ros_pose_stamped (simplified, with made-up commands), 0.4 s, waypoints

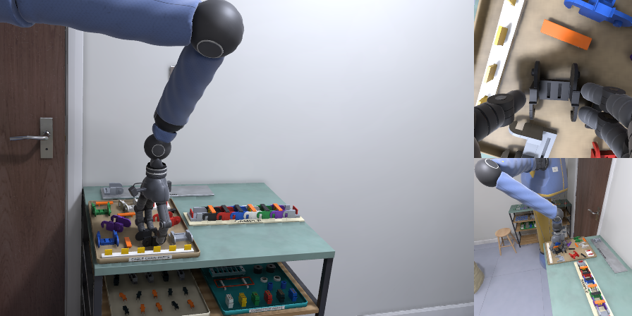R 497 -465 37, 0 0 -100, 36 93 0, 64, tips 0 -44 176, 15 42 178, -15 42 178. Base. Camera -618 -1372 717, 83 48 -29, 52 -85 10
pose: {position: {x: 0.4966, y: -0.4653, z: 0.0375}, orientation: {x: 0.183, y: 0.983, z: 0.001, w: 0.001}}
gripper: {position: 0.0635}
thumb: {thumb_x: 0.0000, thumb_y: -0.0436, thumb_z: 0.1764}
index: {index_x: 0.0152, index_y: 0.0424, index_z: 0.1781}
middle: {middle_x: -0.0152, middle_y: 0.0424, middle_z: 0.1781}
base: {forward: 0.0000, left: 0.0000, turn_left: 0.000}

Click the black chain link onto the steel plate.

pose: {position: {x: 0.4968, y: -0.4655, z: 0.0376}, orientation: {x: 0.183, y: 0.983, z: 0.001, w: 0.001}}
gripper: {position: 0.0379}
thumb: {thumb_x: 0.0000, thumb_y: -0.0280, thumb_z: 0.1738}
index: {index_x: 0.0152, index_y: 0.0297, index_z: 0.1765}
middle: {middle_x: -0.0152, middle_y: 0.0296, middle_z: 0.1764}
base: {forward: 0.0001, left: 0.0001, turn_left: 0.000}
